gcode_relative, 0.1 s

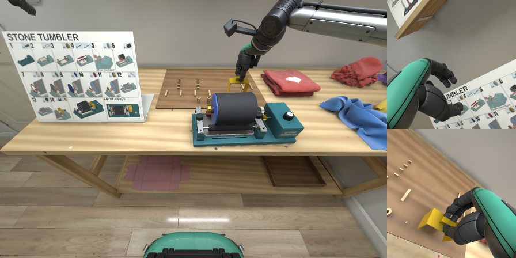R 679 -181 128, 1 0 -100, 100 -6 1, 7, tips 15 34 124, 24 56 125, 6 57 125, -10 41 57, -21 41 52. L 574 335 353, 48 9 -87, -86 -15 -49, 38, tips 15 -20 125, 24 -73 125, 6 -73 125, -10 -40 66, -21 -39 59. Base. Head 0 34. Camera 200 0 375, 65 0 -76, 0 -100 0

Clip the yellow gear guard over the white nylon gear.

T1 G91 G1 X-1.3 Y-0.5 Z3.3 A0.0 B0.0 C1.0 S0.0
T1 M100 (little) -0.5 1.3 -1.1
T2 G91 G1 X0.0 Y0.0 Z0.0 A0.0 B0.0 C0.0 S37.9
